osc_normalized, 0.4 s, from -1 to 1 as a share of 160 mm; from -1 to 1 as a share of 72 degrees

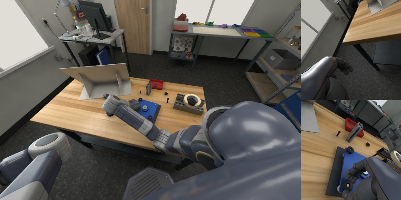R 489 -129 866, 0 0 -100, 39 -92 0, 21, tips 15 27 124, 24 63 125, 6 63 124, -11 43 56, -22 42 51. L 410 472 943, 0 0 -100, -100 -1 0, 73, tips 15 -3 125, 24 -91 126, 6 -91 126, -10 -40 66, -21 -39 60. Base. Head -30 50. Camera 101 -36 1437, 56 -32 -76, -50 -87 0

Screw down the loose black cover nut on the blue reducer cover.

[-0.004, 0.002, 0.008, 0.000, 0.000, 0.000, 0.47, -0.031, -0.096, 0.023, 0.012, 0.068, 0.014, 0.000, 0.034, 0.009, 0.000, 0.000, 0.000, 0.000, 0.000, 0.000, -0.001, -0.002, 0.001, 0.000, 0.000, 0.000, -0.52, 0.000, 0.000, 0.000, 0.000, 0.000, 0.000, 0.000, 0.000, 0.000, 0.000, 0.000, 0.000, 0.000, 0.000, 0.000, 0.000, 0.000, 0.000, 0.000, 0.000]
